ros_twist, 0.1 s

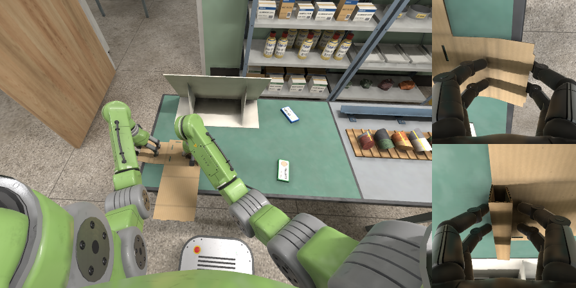R 487 112 881, 17 0 -99, -2 100 -1, 41, tips 18 -29 147, 18 28 146, -18 29 147, -18 -29 147. L 488 334 873, -1 -13 -99, -1 99 -13, 57, tips 18 40 146, 18 -33 145, -18 -32 146, -18 34 146. Base. Head 4 58. Camera 100 6 1595, 53 4 -85, 7 -100 0

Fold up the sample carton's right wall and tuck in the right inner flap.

right_twist: {linear: {x: 0.000, y: 0.000, z: 0.000}, angular: {x: 0.00, y: 0.00, z: 0.00}}
right_gripper: {position: 0.061}
right_thumb: {thumb_x: 0.000, thumb_y: 0.000, thumb_z: 0.000}
right_index: {index_x: 0.000, index_y: 0.010, index_z: 0.010}
right_middle: {middle_x: 0.000, middle_y: 0.000, middle_z: 0.000}
right_ring: {ring_x: 0.000, ring_y: 0.000, ring_z: 0.000}
left_twist: {linear: {x: 0.001, y: -0.012, z: 0.014}, angular: {x: 0.32, y: 0.06, z: 0.00}}
left_gripper: {position: 0.063}
left_thumb: {thumb_x: 0.000, thumb_y: 0.000, thumb_z: 0.000}
left_index: {index_x: 0.000, index_y: 0.000, index_z: 0.000}
left_middle: {middle_x: 0.000, middle_y: 0.000, middle_z: 0.000}
left_ring: {ring_x: 0.000, ring_y: 0.012, ring_z: -0.003}
cmd_vel: {linear: {x: 0.000, y: 0.000}, angular: {z: 0.00}}
head: {pan: 0.00, tilt: 0.00}
